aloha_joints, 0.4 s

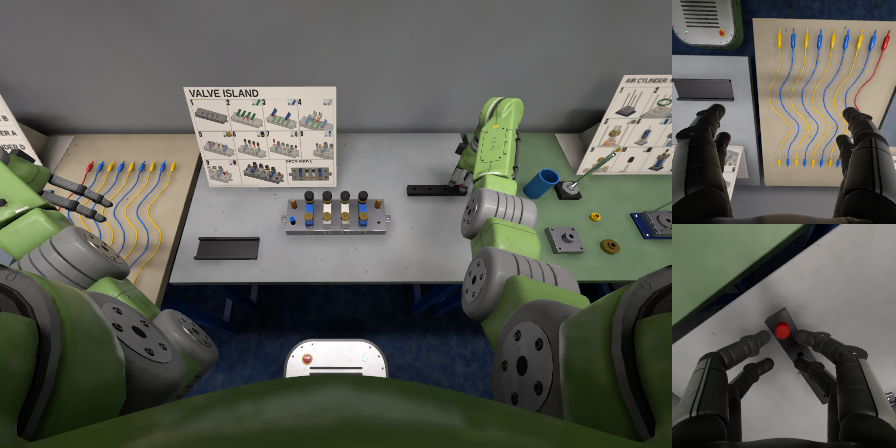R joints 19 42 12 38 143 113 -26, 629 -387 54, 0 0 -100, -87 50 0, 27, tips 19 -22 146, 18 21 145, -18 19 146, -18 -20 145. L joints 50 13 82 21 65 -154 -75, 402 575 252, 0 0 -100, 0 100 0, 126, tips 18 74 147, 18 -74 147, -18 -74 147, -18 74 147. Torso joints 786. Base. Head 0 62. Camera 99 1 764, 47 0 -88, 0 -100 0
[0.869, 0.224, 1.423, 0.363, 1.140, -2.690, -1.301, 1.00, 0.018, 0.074, 0.147, 0.018, -0.074, 0.147, -0.018, -0.074, 0.147, -0.018, 0.074, 0.147, 0.335, 0.739, 0.206, 0.671, 2.497, 1.967, -0.461, 0.21, 0.019, -0.022, 0.146, 0.018, 0.021, 0.145, -0.018, 0.019, 0.146, -0.018, -0.020, 0.145, 0.786, 0.000, 0.000, 0.000, 0.001, 1.082]

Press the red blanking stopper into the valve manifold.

[0.869, 0.224, 1.423, 0.364, 1.141, -2.690, -1.301, 1.00, 0.018, 0.074, 0.147, 0.018, -0.074, 0.147, -0.018, -0.074, 0.147, -0.018, 0.074, 0.147, 0.335, 0.772, 0.148, 0.639, 2.541, 1.881, -0.417, 0.23, 0.019, -0.022, 0.147, 0.018, 0.023, 0.146, -0.018, 0.022, 0.147, -0.018, -0.022, 0.146, 0.786, 0.000, 0.000, 0.000, 0.000, 1.081]
